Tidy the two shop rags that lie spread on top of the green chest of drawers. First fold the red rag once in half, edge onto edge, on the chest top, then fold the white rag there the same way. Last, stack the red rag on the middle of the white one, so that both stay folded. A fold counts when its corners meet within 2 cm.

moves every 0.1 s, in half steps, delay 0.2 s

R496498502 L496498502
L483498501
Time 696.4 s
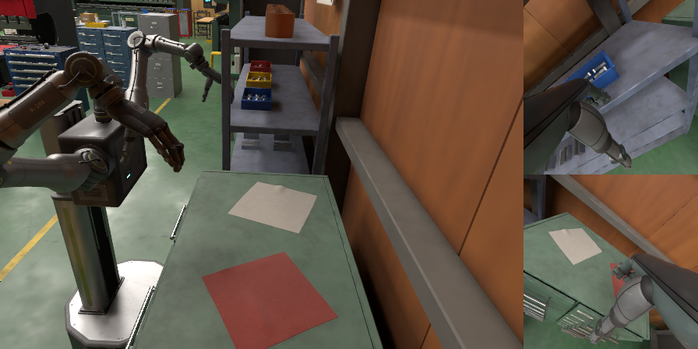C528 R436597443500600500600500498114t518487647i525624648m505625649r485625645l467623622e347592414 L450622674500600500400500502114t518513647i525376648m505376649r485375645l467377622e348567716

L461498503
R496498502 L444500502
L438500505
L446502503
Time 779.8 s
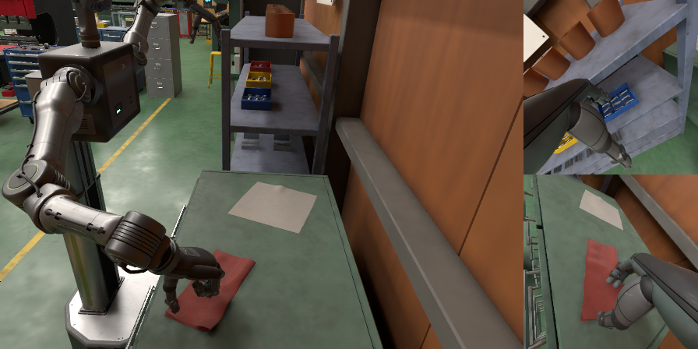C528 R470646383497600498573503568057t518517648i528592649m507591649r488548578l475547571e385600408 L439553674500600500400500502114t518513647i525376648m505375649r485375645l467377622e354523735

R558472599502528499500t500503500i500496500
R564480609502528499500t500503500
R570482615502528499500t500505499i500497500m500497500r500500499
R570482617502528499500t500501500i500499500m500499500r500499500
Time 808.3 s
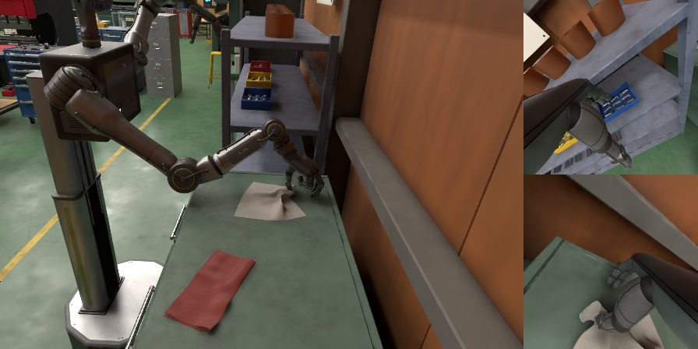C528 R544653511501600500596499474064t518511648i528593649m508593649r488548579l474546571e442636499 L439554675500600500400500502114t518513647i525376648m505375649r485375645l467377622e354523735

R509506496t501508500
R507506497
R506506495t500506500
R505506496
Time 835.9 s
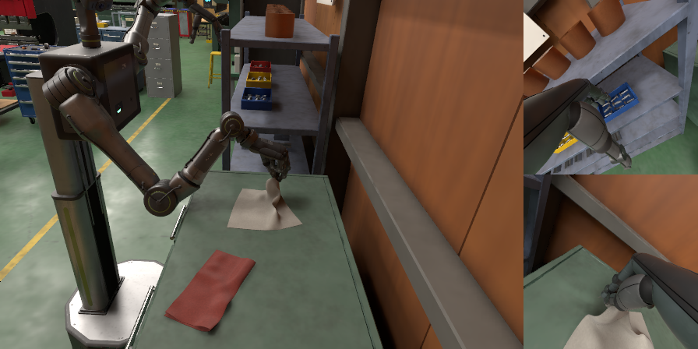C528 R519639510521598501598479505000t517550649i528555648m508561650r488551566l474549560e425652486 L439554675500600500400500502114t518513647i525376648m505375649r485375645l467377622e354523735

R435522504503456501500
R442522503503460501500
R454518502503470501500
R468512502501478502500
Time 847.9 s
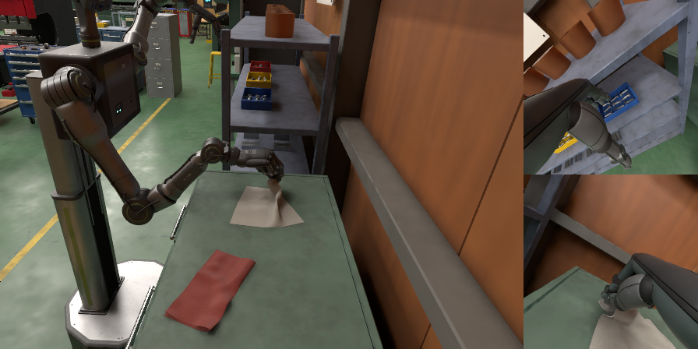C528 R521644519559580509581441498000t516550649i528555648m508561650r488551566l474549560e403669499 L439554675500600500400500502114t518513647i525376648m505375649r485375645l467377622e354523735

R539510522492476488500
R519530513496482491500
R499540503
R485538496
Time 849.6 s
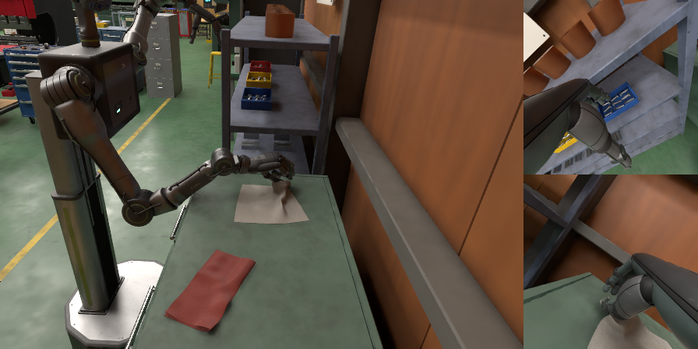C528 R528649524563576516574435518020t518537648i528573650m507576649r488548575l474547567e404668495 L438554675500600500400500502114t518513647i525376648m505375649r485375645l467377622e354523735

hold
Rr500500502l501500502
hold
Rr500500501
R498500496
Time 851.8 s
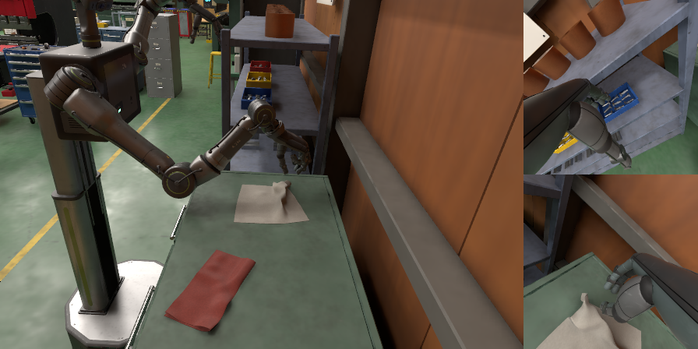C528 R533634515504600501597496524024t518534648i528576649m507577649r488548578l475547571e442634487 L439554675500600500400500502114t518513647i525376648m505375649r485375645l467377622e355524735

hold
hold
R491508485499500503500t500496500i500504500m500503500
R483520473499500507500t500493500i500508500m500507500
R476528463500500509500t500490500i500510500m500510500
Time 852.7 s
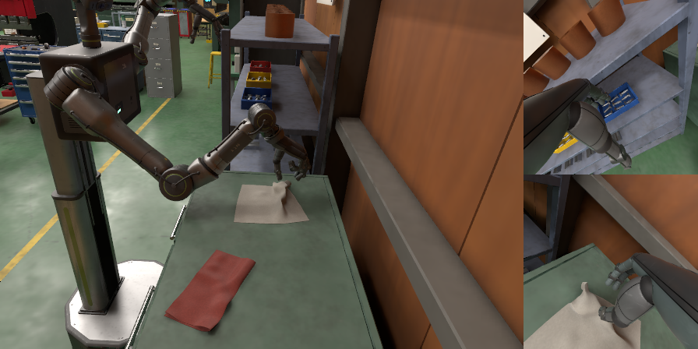C528 R530639509498600500597502524049t518523648i528589649m507589649r488548578l475547571e441635483 L439554675500600500400500502114t518513647i525376648m505375649r485375645l467377622e354523735

R479536464498500510500
R482540471i500501500
R486544480
R490540489
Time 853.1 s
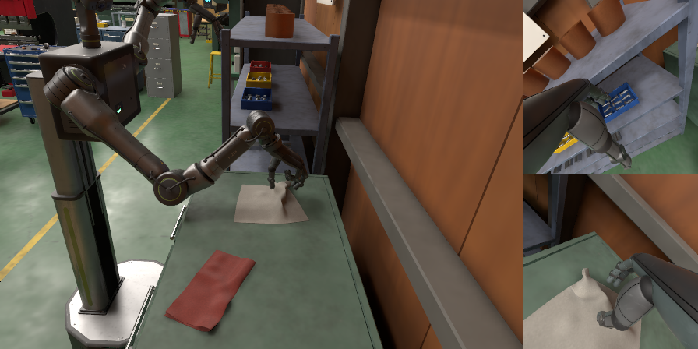C528 R526644503493600498597507524063t518515648i528596649m507596649r488548578l475547571e438636479 L439554675500600500400500502114t518513647i525376648m505375649r485375645l467377622e355524735

R495530494
R496516497
hold
hold
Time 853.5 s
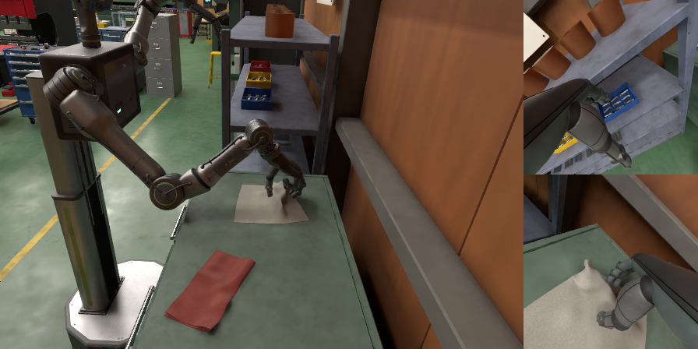C528 R525651501492600498597508524064t518515648i528596649m507596649r488548578l475547571e435640478 L439554675500600500400500502114t518513647i525376648m505375649r485375645l467377622e355524735

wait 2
R498500496
R498502496
R496504497
R497504499
R497504499
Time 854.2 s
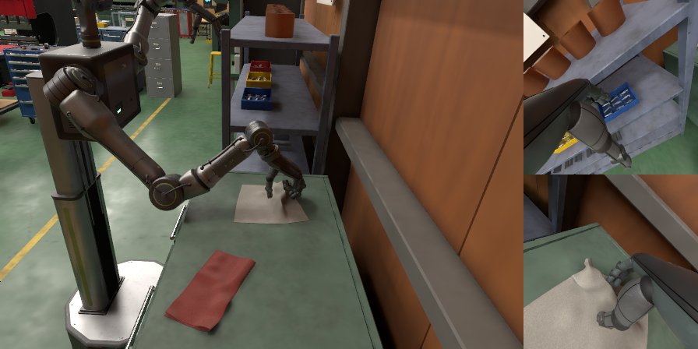C528 R525652501492600498597508524064t518515648i528596649m507596649r488548578l475547571e434640478 L439554675500600500400500502114t518513647i525376648m505375649r485375645l467377622e355524735

R499504498
R504504494500502500500
R511504490500504500500
R520504486498506501500m500501501
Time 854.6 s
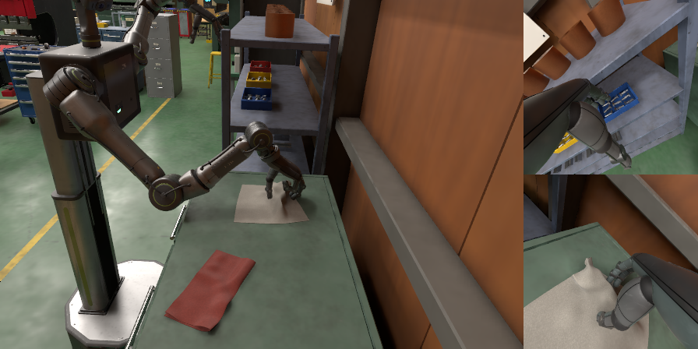C528 R525652501492600498597508524064t518515648i528596649m507596649r488548578l475547571e434641478 L439554675500600500400500502114t518513647i525376648m505375649r485375645l467377622e355524735

R527504483499508503500
R533504480499510503500i500502501
R532506478501510502500
R532506478500510500500
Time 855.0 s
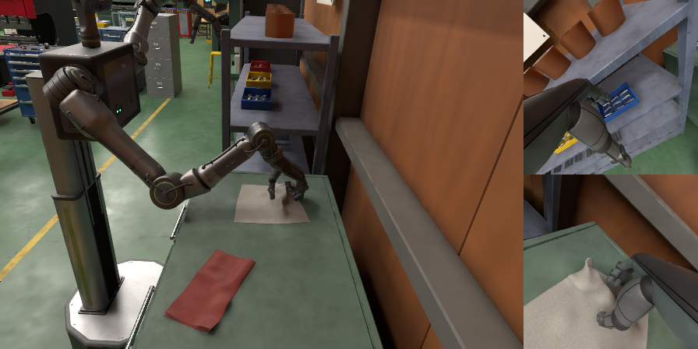C528 R528652500492600498597508521063t518515648i528596649m507596649r488548578l475547571e435639478 L439554675500600500400500502114t518513647i525376648m505375649r485375645l467377622e355523735

R532508478498510501500m500502500
R532506478498510501500i499502500
R532506478498510501500
R528506480498508501500i500503499
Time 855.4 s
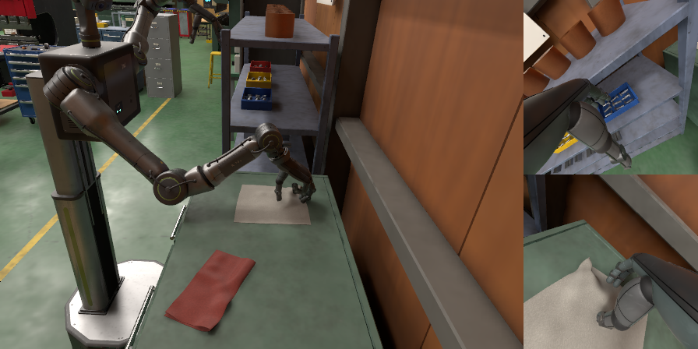C528 R533652497492600499598508516063t518515648i528596650m507596649r488548578l475547571e438635478 L439554675500600500400500502114t518513647i525376648m505375649r485375645l467377622e354523735

R524506484498508501500
R513506490
hold
hold
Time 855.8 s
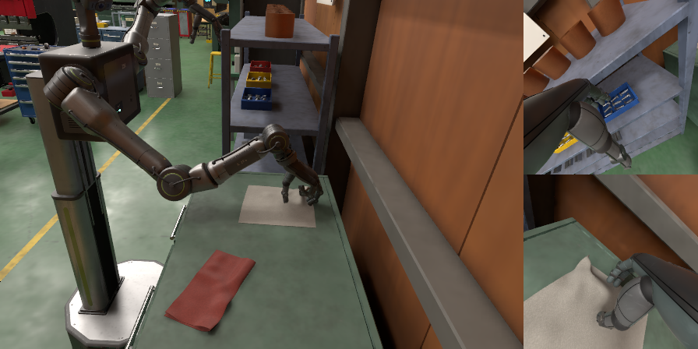C528 R539652494492600499599508511064t518515648i528597649m507596649r488548578l475547571e441632479 L439554675500600500400500502114t518513647i525376648m505375649r485375645l467377622e354523735

hold
R498486496500500500500t500502500i500499501m500499501
R497470495t500505500i500495501m500495501
R499450485501502497500t500509500i500491500m500492500
R502440472502504495500t500511500i500489500m500490500
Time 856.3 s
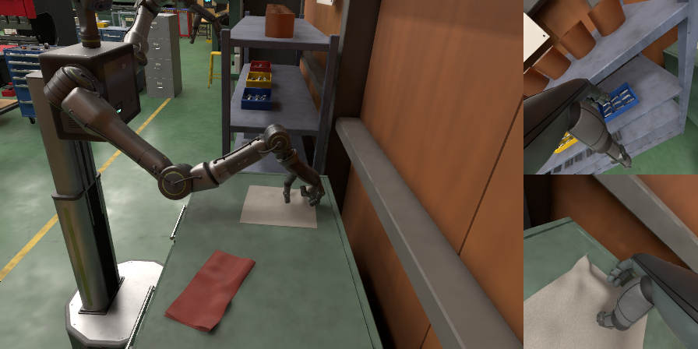C528 R539652494492600499599508510064t518515648i528598649m507596649r488548578l475547571e442631479 L439554675500600500400500502114t518513647i525376648m505375649r485375645l467377622e354523735

R506448451502510495500t500504500i500495500m500494500
R511464433501514493500t500503500i500495500m500495500
R514480421499518494500i500498499m500498499
R515488418499518494500t501509498i500494499m500495498r500500498l500500499
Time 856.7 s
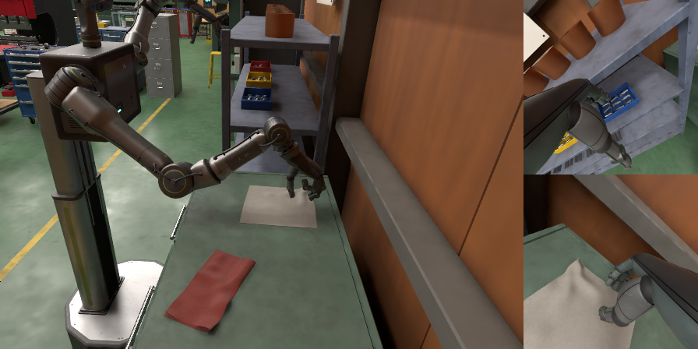C528 R540644490494600499600506508044t518525648i528587649m507586649r488548578l475547571e443627476 L439554675500600500400500502114t518513647i525376648m505375649r485375645l467377622e355524735

R514490427500516496500t500502500i500499500m500499500r500500501l500499500
R511492439500514496500t500505499i500498500m500498500r500500499
R506494455t499497501i500502501m500502501r500500501l500500501
R502494471501506497500
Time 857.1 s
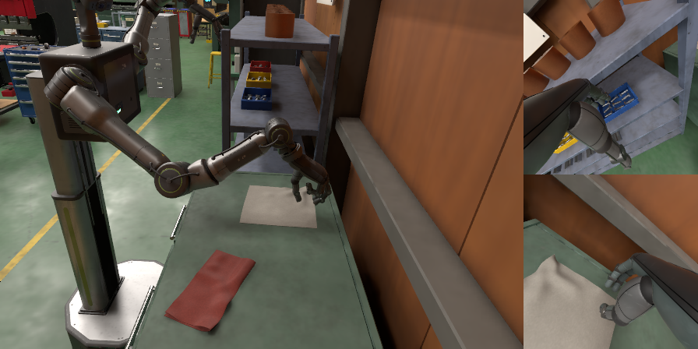C528 R543641477497600500600503498034t518530647i528582649m507582648r488548578l475547570e442624469 L439554675500600500400500502114t518513647i525376648m505375649r485375645l467377622e355524735

R499496483i500501500
R498498492499502498500t500499500
hold
hold
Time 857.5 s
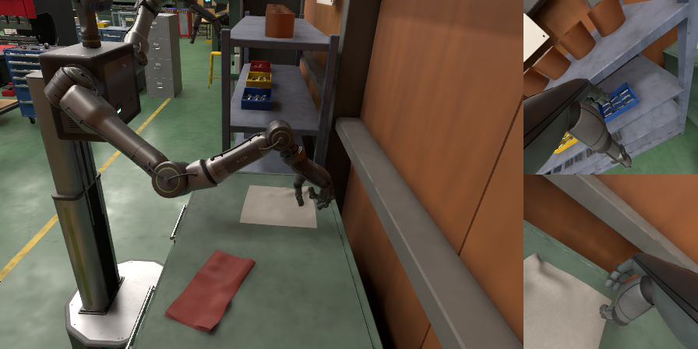C528 R544640471499600501600501494038t518528648i528584649m507584649r488548579l474546571e442622466 L439553675500600500400500502114t518513647i525376648m505375649r485375645l467377622e355524735

hold
hold
hold
R497498499
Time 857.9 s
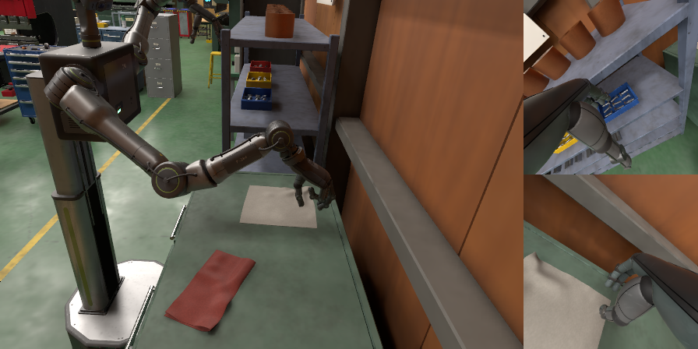C528 R545641471499600500600501493038t518528648i528584649m507584649r488548579l474546571e442622466 L439554675500600500400500502114t518513647i525376648m505375649r485375645l467377622e355524735

R498496501
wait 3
R490518502
R487536506501500497500
R486554507
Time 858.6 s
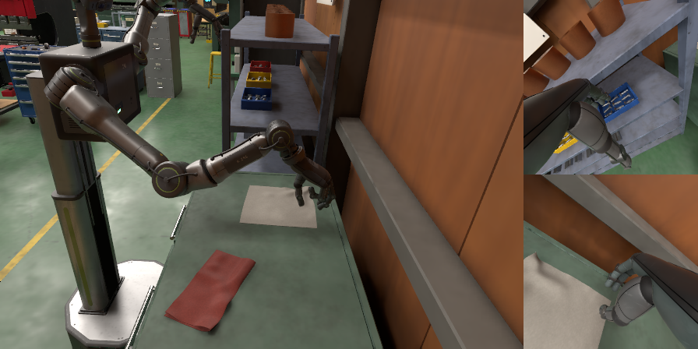C528 R545640471499600500600501493038t518528648i528584649m507584649r488548579l474546571e442622466 L439554675500600500400500502114t518513647i525376648m505375649r485375645l467377622e355524735

R491556504
R494546501
R496534502
hold
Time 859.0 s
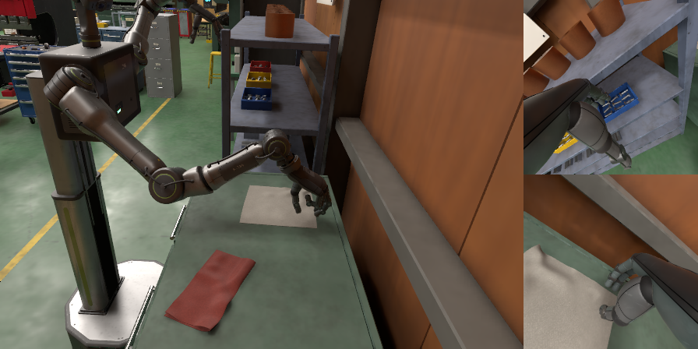C528 R543649472500600500600500493038t518528648i528584649m507584649r488548579l474547571e439628467 L439553675500600500400500502114t518513647i525376648m505375649r485375645l467377622e355524735

hold
hold
hold
R496500497
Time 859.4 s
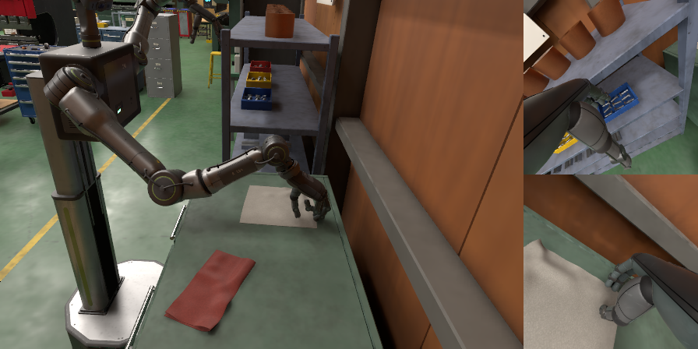C528 R543652473500600500600500493038t518528648i528584649m507584649r488548579l474547571e438630468 L439554675500600500400500502114t518513647i525376648m505375649r485375645l467377622e355524735

R496504497
R496508497
R497510499
R497510499
R497512499
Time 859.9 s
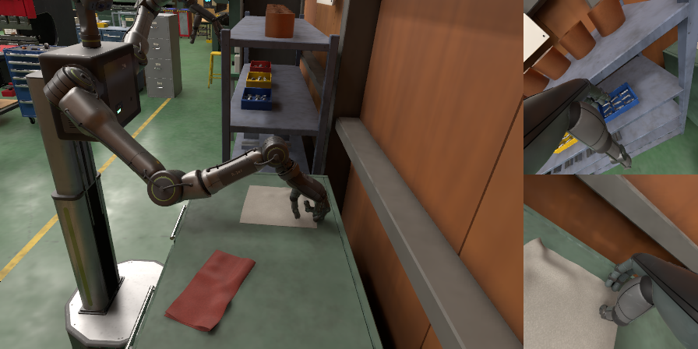C528 R543653473500600500600500493038t518528648i528584649m507584649r488548579l474547571e438630468 L439554675500600500400500502114t518513647i525376648m505375649r485375645l467377622e355524735

R497514499
hold
hold
Rt501501500m500499500
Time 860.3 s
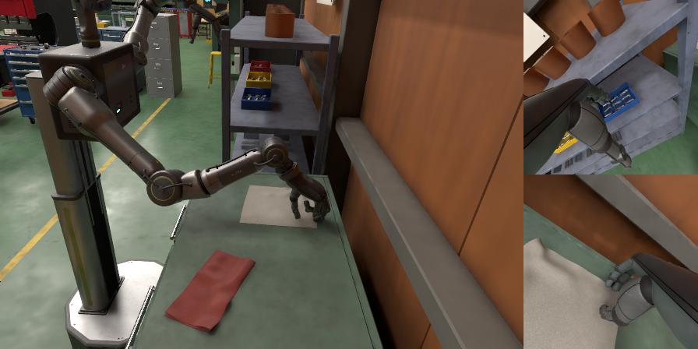C528 R543653473501600500600499493038t517528648i528583649m507583649r488548579l474547571e437630468 L438554675500600500400500502114t518513647i525376648m505375649r485375645l467377622e355524735

R496512497t500505500i500497500m500496500
hold
R496510497i500497500m500496500
Rt501506500i500497501m500496501
Ri500497501m500496501
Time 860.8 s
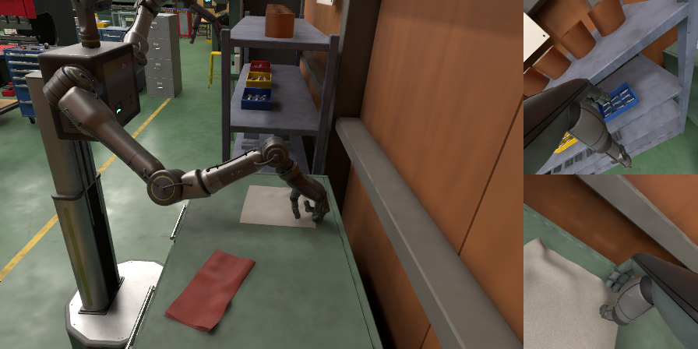C528 R543653473500600500600500494034t517528648i528581649m507580649r488548579l474547571e438630468 L438554675500600500400500502114t518513647i525376648m505375649r485375645l467377622e355524735

Rt501506499i500496500m500496500
Rt500505500i500495500m500495500
Ri500495500m500495500
Rt500504500m500496500
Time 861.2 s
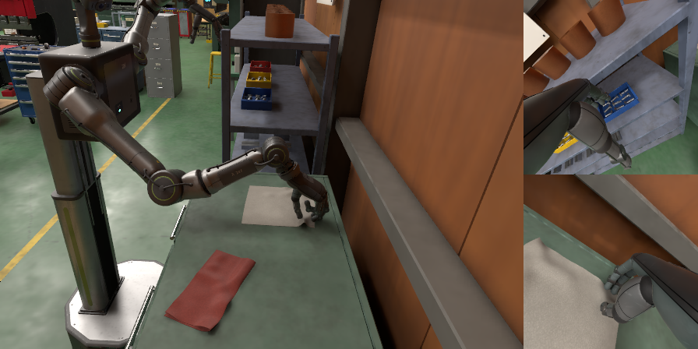C528 R544653473501600500600499494024t518534648i528576649m507575649r488548579l474547571e438630468 L439554675500600500400500502114t518513647i525376648m505375649r485375645l467377622e355524735

R496510497t500506500i500495500m500495500
Ri500495500m500495500
Rt500507500i500495500m500495500
Rt500504499i500494500m500495500
